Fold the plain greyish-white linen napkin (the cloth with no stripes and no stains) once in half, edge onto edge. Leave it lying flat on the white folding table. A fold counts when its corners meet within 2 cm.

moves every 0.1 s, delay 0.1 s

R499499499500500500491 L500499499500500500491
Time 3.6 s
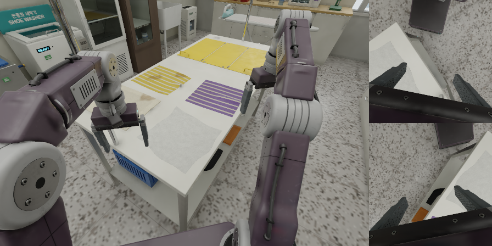C544 R565598368500600500402500481110e551558313 L453610336500600500402500481110e448544273

R488504499500496500500 L502503512502496501500
R472513500500490500481 L505509534506491503481
R460520500500486500500 L506515548509487505500
R457524501500485500492 L507519552510485506473
R459527500501485500500 L508521551511484506500
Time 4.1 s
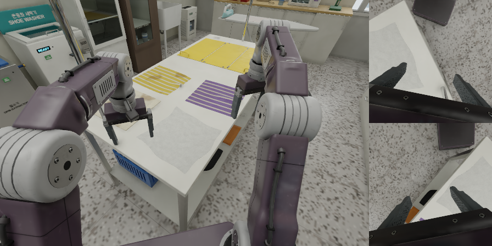C544 R553604369500600499406500467083e546554309 L455614351494600508405497468098e450547281

R461531500501484501493 L508523550512484506492
R462534499500484501500 L508524548512485506500
R463536500500484501494 L508526546512485506494
R466539501500484501500 L507529543512484506500
R469543500501484501495 L506532540512484506495
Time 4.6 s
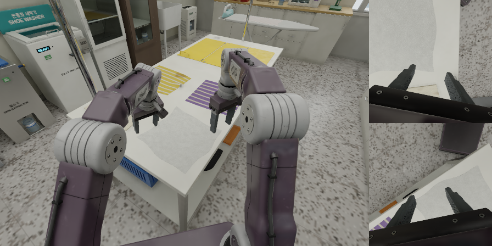C544 R533623369500600500419500441070e537551306 L460628376479595522419495441070e458560298

R471546500501485500500 L506533536511485506500
R473547500501485500500 L505534533511486506500
R481536499500489501500 L504526523509489504500
R492516499500495501500 L502513510
hold
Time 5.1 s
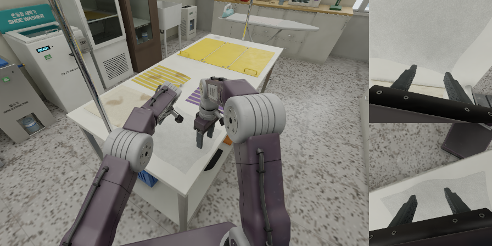C544 R521645369500600499436500423065e531555310 L462643392464589529436499423065e467580310

R500498498
L499498499
hold
R500502500 L499503500
R500513500 L500514500
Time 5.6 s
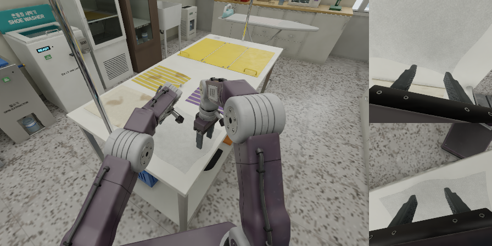C544 R521645370500600500436500423065e531555310 L462644392464588530436500423065e467580311

R500523500 L500523500
R500522500 L500521499
R500514500 L499514499
R500508498 L500508498
R500505498 L500505498
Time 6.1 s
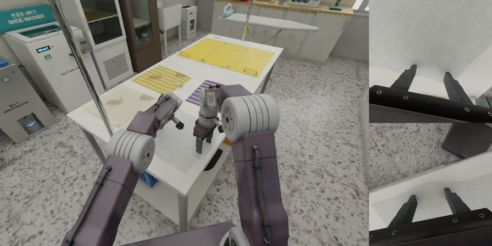C544 R521654370500600500436500423065e531557313 L462653392464588530436500423065e467583312

L500502499
hold
L499500499
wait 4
R499499498
hold
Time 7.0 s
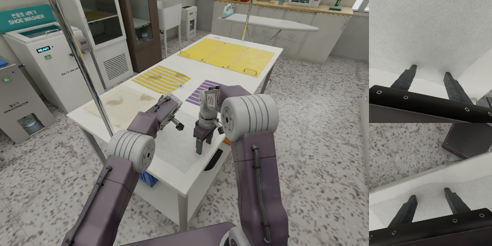C544 R521655370500600500436500423065e531558314 L463654393464588530436500423065e467583312

hold
hold
R499501499 L499501499
R499502499 L499503499
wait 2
R497502492 L496503492
R494502485 L493503485
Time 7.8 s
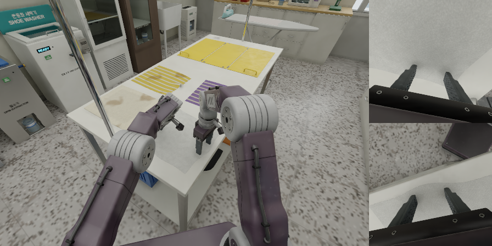C544 R521655370500600500436500423065e530558314 L462654393464588530436500423065e467583313

R491502477 L491503478
R489502473 L489503474
R489502472 L489503472
R489502473 L489503472
R491502476 L490503475
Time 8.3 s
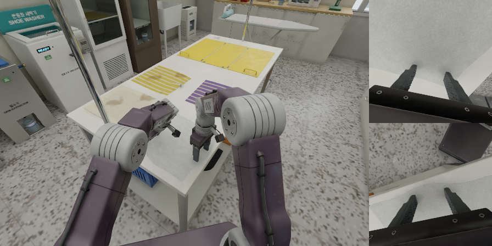C544 R517655360500600500436500423065e529553307 L458654383464588531436500423065e465570306

R492502480 L492503479
R495502487 L495503487
hold
hold
hold
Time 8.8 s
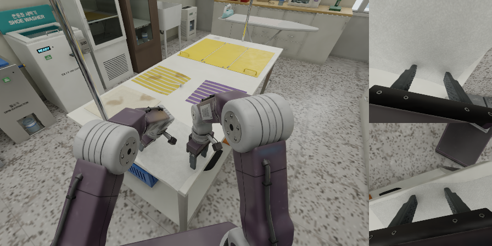C544 R514655352500600500436500423065e528550302 L455654375464588531436500423065e463564301

L500495501
L504487506
L513483520
L521486531500501500500
L524494536500502500500
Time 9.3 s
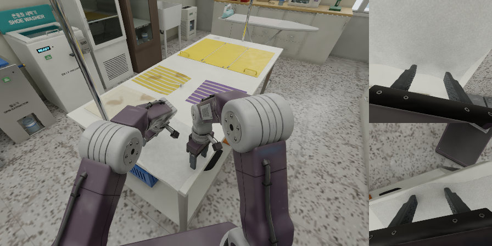C544 R514655352500600500436500423065e529550302 L459649380464588530436500423065e464565302

L521500532501502500500
L513502519
hold
hold
hold
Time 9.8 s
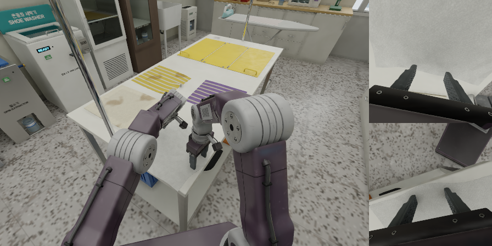C544 R514655352500600500436500423065e528550302 L466649391465588531434500425065e469580310

hold
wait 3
L499503499500499500500
L499508499500498500500
L500511499500498500500
L500510499
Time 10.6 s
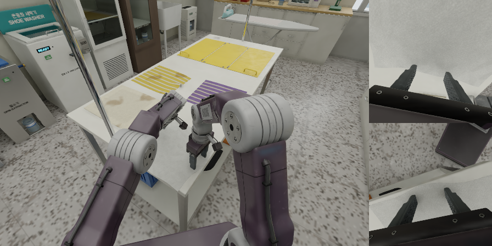C544 R514655352500600500436500423065e528550302 L466651391464588531435500424065e469581311

L500508499
L499506499
L499503499
hold
hold
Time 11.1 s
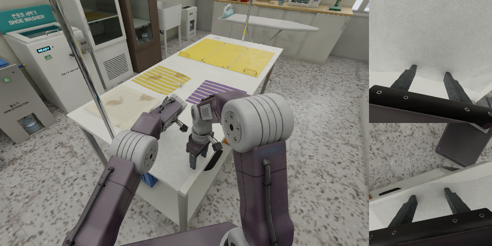C544 R514655352500600500436500423065e528550302 L466654391464588530436500423065e469582311

R500503499500499500490 L500503499500500500490
R501503498500499500490 L500503499500500500490
R501503498500500500490 L501503498500500500490
R501503498 L501503498500500499490
L501503498499500499490
R502503498500500500490 L501503499499500499490
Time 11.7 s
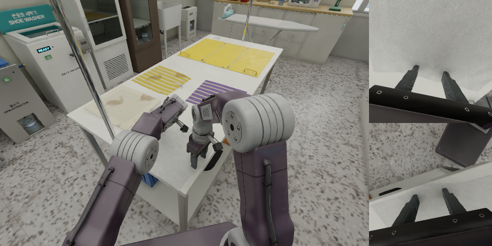C544 R514655352500600500436500423056e529550302 L467654391464588531436500423047e470582311

R502503498500500500490 L502503499500500500490
R502503498500500500490 L502503498500500500490
R502503498499500499490 L502503498500500500490
R502503498499499499490 L501503498500500500490
R502503498500499500490 L501503498499500499490
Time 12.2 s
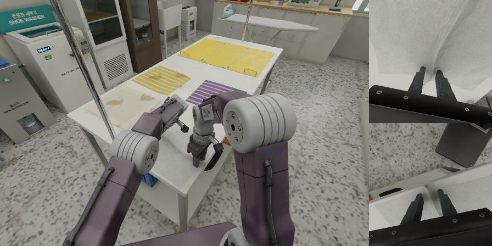C544 R515655351500600500436500423036e529549302 L467654390463588531436500423025e470582311

R502503497500500500490 L501503498499500499491
R502503497500500500490 L501503498500500500492
R501503498500500500492 L502503498500500500500
R501503498500500500492 L502503499499500500495
L501503499
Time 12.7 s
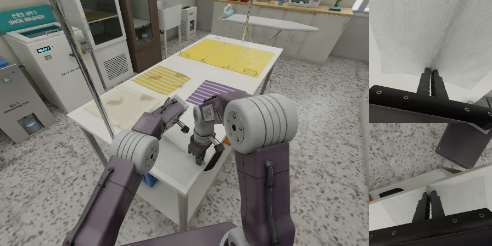C544 R515655351500600501436500423007e529549301 L468654390464588531436500423006e470581311

R501503499499500500495
hold
hold
R501495499 L500495499
R501485500500500499500 L500485500500500499500
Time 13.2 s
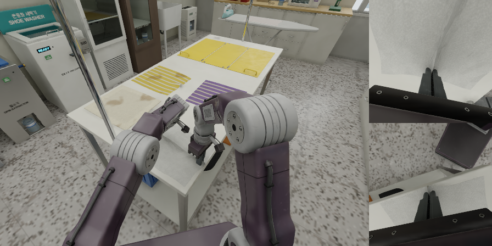C544 R515655351499600500436500423002e529549302 L468654390463588530436500423002e470582311

R501471506 L501470506504500497500
R501461512 L502460512508500494500
R503455517 L502455517511500491500
R503452522 L502452522512500490500
R503451524 L503451524513500489500
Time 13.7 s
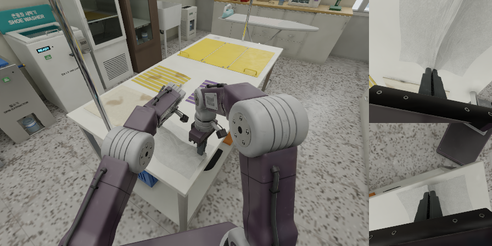C544 R516640355500600500436500423002e531547298 L469638394471588539436512424002e467575308

R503453524 L503452524513500489500
R503458520 L503457521512500491500
R503466516 L502466516510500493500
R502481509 L501480509506500496500
L500492503503500498500
